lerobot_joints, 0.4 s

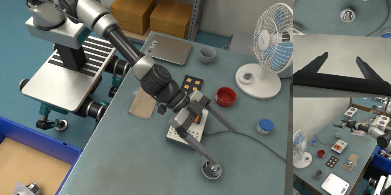R joints -64 69 5 42 54 8 117, 372 866 248, 24 88 -42, -97 26 -2, 114. Torso joints 187. Camera 703 757 890, -52 -21 -83, -37 93 -1
{"j1.pos": -63.8, "j2.pos": 69.1, "j3.pos": 4.9, "j4.pos": 41.8, "j5.pos": 53.7, "j6.pos": 7.8, "j7.pos": 117.1, "grip.pos": 89, "t1.pos": 186.8}

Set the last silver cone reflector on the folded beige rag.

{"j1.pos": -63.3, "j2.pos": 70.7, "j3.pos": 6.0, "j4.pos": 39.6, "j5.pos": 54.9, "j6.pos": 6.3, "j7.pos": 117.5, "grip.pos": 87, "t1.pos": 186.8}
